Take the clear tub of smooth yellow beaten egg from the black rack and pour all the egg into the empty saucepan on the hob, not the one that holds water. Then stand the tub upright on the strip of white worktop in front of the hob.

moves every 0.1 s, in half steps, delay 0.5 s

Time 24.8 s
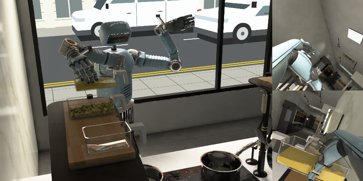C518 R456595579541588477523466409081t516541628i524640627m506638627r488637622l472649606e476600665 L567559753478493403406529519108t516477626i525345627m507345627r489344622l472344603e567643821

R606512534500514500500e561544570
R606516531503514500500e555538574
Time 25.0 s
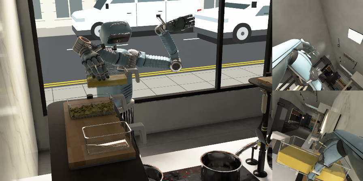C518 R468595583539588474517465408081t516541628i524640627m506638627r488637622l472649606e489604671 L568559753478493403406529519108t516477626i525345627m507345627r489344622l472344603e567643821

R606516531500512500500
R605518528500512500500
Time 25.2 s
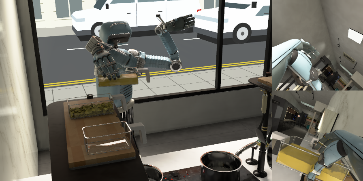C518 R479596587538588472511465407081t516541628i524640627m506638627r488637622l472649606e499609678 L567559753478493403406529519108t516477626i525345627m507345627r489344622l472344603e567643821

R604520527500512500500t499520500i500481501m500490500
R601518524500510500500
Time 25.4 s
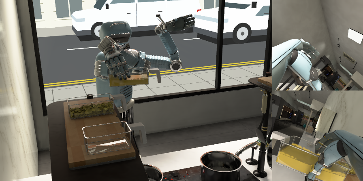C518 R490597590536588469505465406081t516541628i524640627m506638627r488637622l472649606e507615685 L568559753478493403406529520108t516477626i525345627m507345627r489344622l472344603e567643821

R594520523500510500500
R579516519498508499500
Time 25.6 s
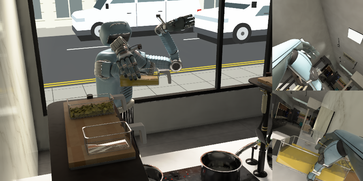C518 R502599594535588468500466406081t516541628i524640627m506638627r488637622l472649606e513619693 L568559753477493403406529520108t516477626i525345627m507345627r489344622l472344603e567643821

R563512516500506497500
R545508510501504498500
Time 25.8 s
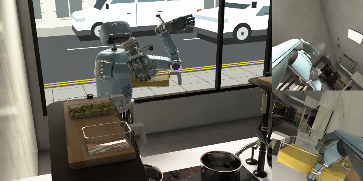C518 R514602597533588466495466406081t516541628i524640627m506638627r488637622l472649606e517624700 L568559753477493403406529520108t516477626i525345627m507345627r489344622l472344603e567643821

R530504508
R514500505498500499500
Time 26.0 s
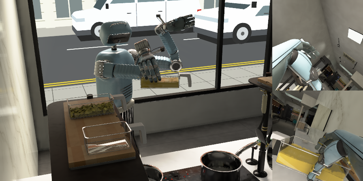C518 R525604599531588465491466406082t516540628i524639627m506638627r488638622l472649606e519627705 L568559753478493403406529520108t516477626i525345627m507345627r489344622l472344603e567643821

hold
R497496503
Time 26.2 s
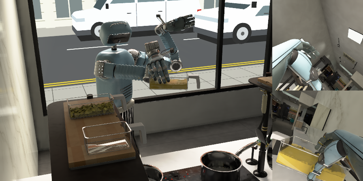C518 R534606601529588463488465407082t515540628i524639627m506638627r488638622l472649606e520630709 L568559753478493403406529519108t516477626i525345627m507345627r489344622l472344603e567643821

hold
hold
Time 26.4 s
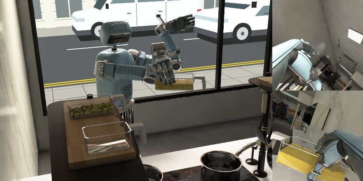C518 R540608602529588463486466407082t515540628i524639627m506638627r488638622l472649606e520630710 L568559753478493403406529519108t516477626i525345627m507345627r489344622l472344603e567643821

Rt501521501i500482502l499499501
R497496503
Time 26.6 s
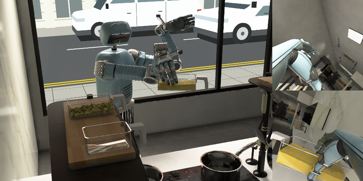C518 R542608603529588463486466407082t515540628i524639627m506638627r488638622l472649606e521630710 L568559753477493403406529520108t516477626i525345627m507345627r489344622l472344603e567643821

hold
R497496503500502500500
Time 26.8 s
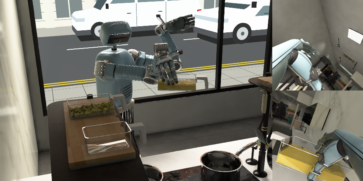C518 R542608603529588463486466407082t515540628i524639627m506638627r488638622l472649606e521631710 L568559753477493403406529520108t516477626i525345627m507345627r489344622l472344603e567643821

hold
hold
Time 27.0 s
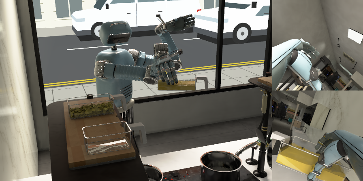C518 R542608603529588463486466407082t515540628i524639627m506638627r488638622l472649606e521631711 L568559753477493403406529520108t516477626i525345627m507345627r489344622l472344603e567643821

L499500502
R496500502e500504497 L499504502e501506498
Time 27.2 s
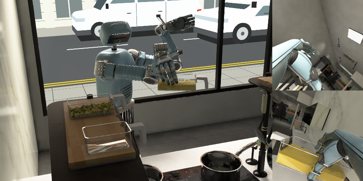C518 R542608603529588463486466407081t516541628i524639628m506638627r488638622l472650606e521631711 L568559753477493403406529520108t516477626i525345627m507345627r489344622l472344603e567643821

R497510503e498518493 L499514502e500516497
R499522502e498534490 L499524502e501526496
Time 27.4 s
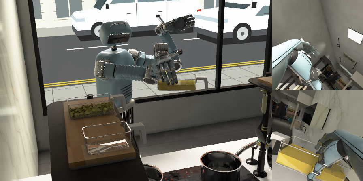C518 R542608603529588463485466407081t516541628i524639628m506638627r488638622l472650606e521631711 L568559753477493403406529520108t516477626i525345627m507345627r489344622l472344603e567643821

R499532502e496544489 L499534502e501534496
R499544502e496552489 L499544502e501544496
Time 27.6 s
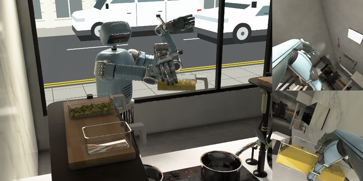C518 R542608603528588463485466407081t516541628i524639628m506638627r488638622l472650606e521631711 L568559753477493403406529520108t516477626i525345627m507345627r489344622l472344603e567643821

R499546502e497556492 L499550502e500552497
R499546502e498554493 L499548502e500550497
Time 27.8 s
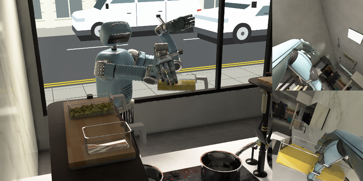C518 R541609603528588463485466407081t516541628i524639628m506638627r488638622l472650606e521631710 L568559753477493403406529520108t516477626i525345627m507345627r489344622l472344603e567644821

R499540502e498546493 L499542502e501542498
R497534500e499542492 L499540502e501540498
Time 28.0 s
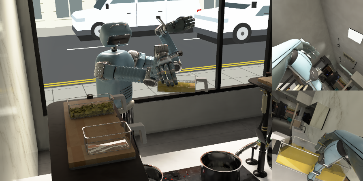C518 R541611603528588463485466407081t516541628i524639628m506638627r488638622l472650606e520635710 L568562753477493403406529520108t516477626i525345627m507345627r489344622l472344603e567646820

R496534502e501540493 L499538502e503536497
R497536503e501542493 L497538500e503536497
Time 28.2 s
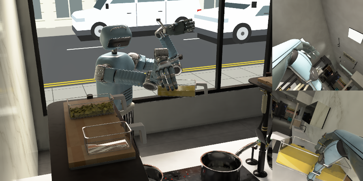C518 R542616603528588463485466407081t516541628i524639628m506638627r488638622l472650606e520641708 L568567753477493403406529520108t516477626i525345627m507345627r489344622l472344603e567651820

R500534503e501542493 L499538502e504536498
R499536502e501544493 L499540502e504538498
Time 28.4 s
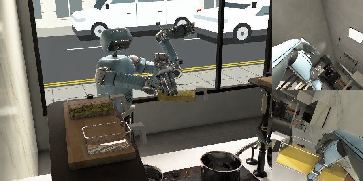C518 R542622603528588463485466407081t516541628i524639628m506638627r488638622l472650606e520647708 L568572753478493403406529519108t516477626i525345627m507345627r489344622l472344603e567657820

R499544502e501550493 L499544502e503544497
R499542502e501546493 L499542502e503542497
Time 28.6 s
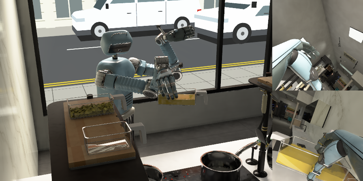C518 R542626603528588463485466407081t516541628i524639628m506638627r488638622l472650606e520652707 L568577753478493403406529519108t516477626i525345627m507345627r489344622l472344603e567662820

R499534502e502540494 L499538502e504538498
R499532502e502540494 L499538502e505536497
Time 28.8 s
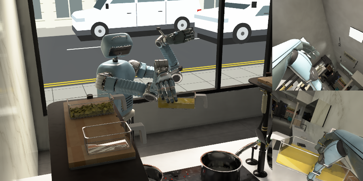C518 R541631603528588463485466407081t516541628i524639628m506638627r488638622l472650606e520657706 L568581753477493403406529520108t516477626i525345627m507345627r489344622l472344603e568666819

R497536503e504544493 L500540503e505538497
R499540502e502548491 L499542502e505540497
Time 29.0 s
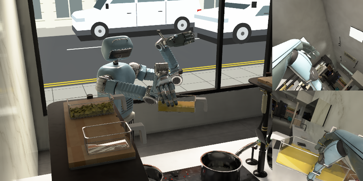C518 R542635603528588463485466407081t516541628i524639628m506638627r488638622l472650606e520662706 L568586753478493403406529520108t516477626i525345627m507345627r489344622l472344603e568670819

R499540502e502548491 L499542502e505540497
R499538502e504546493 L499540502e505538497
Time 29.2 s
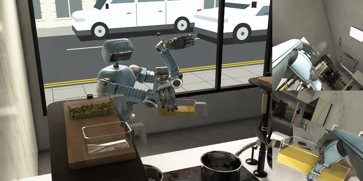C518 R542641603528588463485466407081t516541628i524639628m506638627r488638622l472650606e520668705 L568590753478493403406529519108t516477626i525345627m507345627r489344622l472344603e568675819

R497540503e504546493 L499542502e507540498
R497540503e504548493 L499544502e507540498
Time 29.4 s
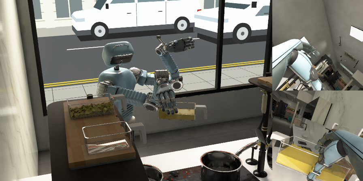C518 R542644603528588463485466407081t516541628i524639628m506638627r488638622l472650606e520672705 L568595753477493403406529520108t516477626i525345627m507345627r489344622l472344603e569679819

R499534502e504544490 L497538503e508536497
R499524502e505536488 L496528502e510526495
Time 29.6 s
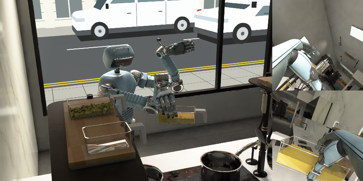C518 R542649603528588463485466407081t516541628i524639628m506638627r488638622l472650606e520678704 L568599753477493403406529520108t516477626i525345627m507345627r489344622l472344603e570684818

R496514502e502524489 L496518502e508516497
Re499514492 L497508503e504508498
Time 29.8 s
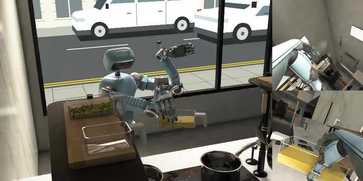C518 R542654603528588463485466407081t516541628i524639628m506638627r488638622l472650606e521683703 L568604753477493403406529520108t516477626i525345627m507345627r489344622l472344603e570688818

hold
R497498503
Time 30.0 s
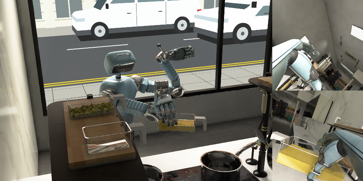C518 R542659603528588463485466407081t516541628i524639628m506638627r488638622l472650606e521689702 L568609753478493403406529519108t516477626i525345627m507345627r489344622l472344603e571693818

L499502502
hold
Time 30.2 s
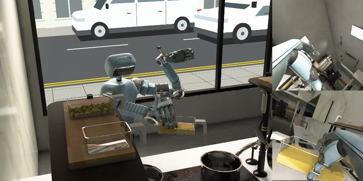C518 R542662603528588463485466407081t516541628i524639628m506638627r488638622l472650606e522693701 L568612753478493403406529519108t516477626i525345627m507345627r489344622l472344603e572696817

hold
hold
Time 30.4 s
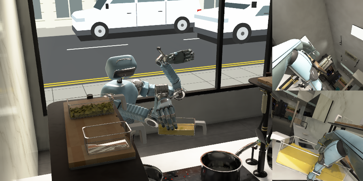C518 R541663603528588463485466407081t516541628i524639628m506638627r488638622l472650606e522695700 L568613753477493403406529520108t516477626i525345627m507345627r489344622l472344603e573696817

Rt500519501m500490501l501498502
hold
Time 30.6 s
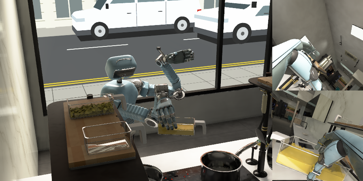C518 R541663603528588463485466407081t516541628i524639628m506638627r488638622l472650606e522695700 L568613753477493403406529520108t516477626i525345627m507345627r489344622l472344603e573696817

hold
hold
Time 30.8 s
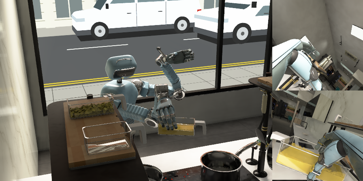C518 R541663603528588463485466407081t516541628i524639628m506638627r488638622l472650606e522695700 L568613753477493403406529520108t516477626i525345627m507345627r489344622l472344603e573696817

hold
hold
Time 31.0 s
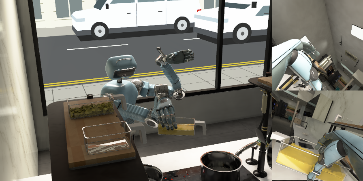C518 R541663603528588463485466407081t516541628i524639628m506638627r488638622l472650606e522695700 L568613753477493403406529520108t516477626i525345627m507345627r489344622l472344603e573696817

hold
hold
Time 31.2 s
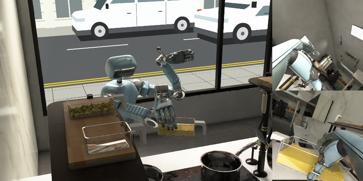C518 R541663603528588463485466407081t516541628i524639628m506638628r488637623l472650606e522695700 L568613753477493403406529520108t516477626i525345627m507345627r489344622l472344603e573696817

R506500508500498500500
R518504513498496499500e497514500
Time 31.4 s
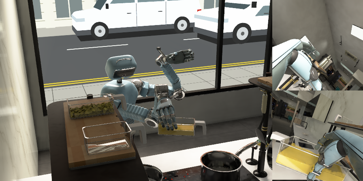C518 R541663603528588463485466407080t516541629i525639628m506637628r489637623l473650606e522695700 L568613753477493403406529520108t516477626i525345627m507345627r489344622l472344603e573696817

R531510519498494499500e492524493
R540516524500492500500i500482501r500495501l499498501e491528495
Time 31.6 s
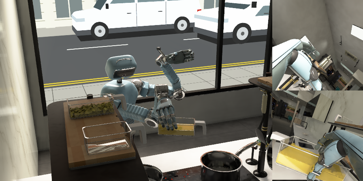C518 R541663603528588463485466407080t516541629i525639628m506637628r489637623l473650606e522695700 L568613753477493403406529520108t516477626i525345627m507345627r489344622l472344603e573696817

R553522530500490500500e488534492
R565526538498488499500e483538486
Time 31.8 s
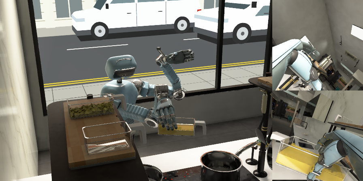C518 R541663603528588463485466407080t516541629i525639628m506637628r489637623l473650606e522695700 L568613753477493403406529520108t516477626i525345627m507345627r489344622l472344603e573696817

R574532543501486498500e479538484
R580536546501484498500e479532482
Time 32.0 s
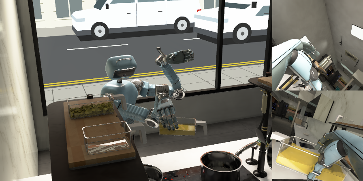C518 R543664604529588463486466407080t516541629i525639628m506637628r489637623l473650607e521696700 L568613753477493403406529520108t516477626i525345627m507345627r489344622l472344603e573696817

R583538548500484500500e480528483
R583538548500484500500e482522481
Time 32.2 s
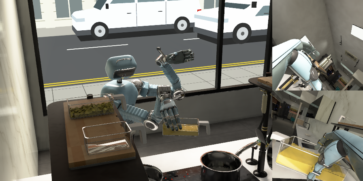C518 R548666606530588464489465407080t516541629i525639628m506637628r488637623l473650607e520700700 L568613753477493403406529520108t516477626i525345627m507345627r489344622l472344603e573696817

R584538547500484497500e483514480
R582538545500484497500e489508488
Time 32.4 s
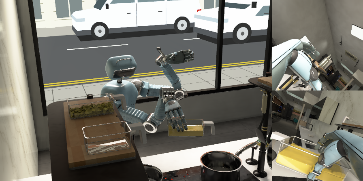C518 R555669610531588464493465407080t516541629i525639628m506637628r488637623l472650606e519704699 L568613753477493403406529520108t516477626i525345627m507345627r489344622l472344603e573696817

R581540547501482498500e494504495
R583540548501482498500e502500504
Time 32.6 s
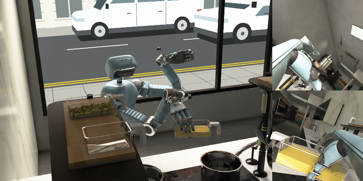C518 R564673616533588466498465406080t516541629i525639628m506637628r488637623l472650606e516708697 L568613753477493403406529520108t516477626i525345627m507345627r489344622l472344603e573696817

R584540547500484497500e505494504
R584540547500484497500e508492507
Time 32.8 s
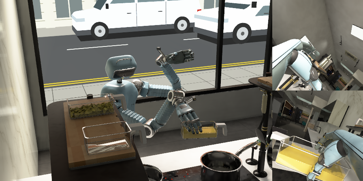C518 R574678621535588468504465406080t516541629i525639628m506637628r488637623l472650606e514710695 L568613753477493403406529520108t516477626i525345627m507345627r489344622l472344603e573696817

R580542546501484496500e509490505
R580542546501484496500e509484505
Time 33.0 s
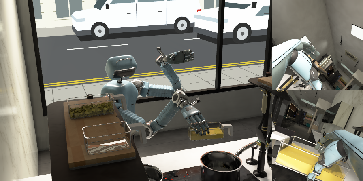C518 R583683626537588470509465407080t516541629i525639628m506637628r488637623l472650606e513711694 L568613753477493403406529520108t516477626i525345627m507345627r489344622l472344603e573696817

R578544544502484494500e512480508
R577546543501484493500
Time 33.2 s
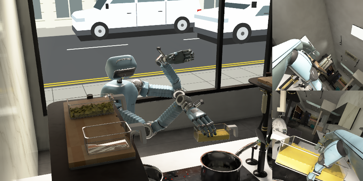C518 R592688631538588473515465407080t516541629i525639628m506637628r488637623l472650606e513711694 L568613753477493403406529520108t516477626i525345627m507345627r489344622l472344603e573696817

R569546539501486493500
R560542534502488491500
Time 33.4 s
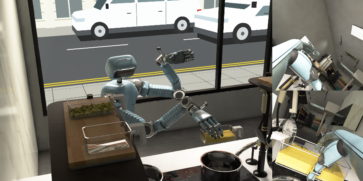C518 R602693636540588475520465409080t516541629i525639628m506637628r488637623l472650606e514710694 L568613753477493403406529519108t516477626i525345627m507345627r489344622l472344603e573696817

R549536529504488490500
R536530523502490491500
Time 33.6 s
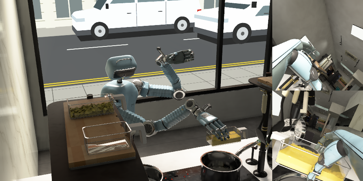C518 R611699641542588477525465410080t516541629i525639628m506637628r488637623l472650606e515709695 L568613753478493403406529520108t516477626i525345627m507345627r489344622l472344603e573696817

R525520517501494493500
R516512512502496494500
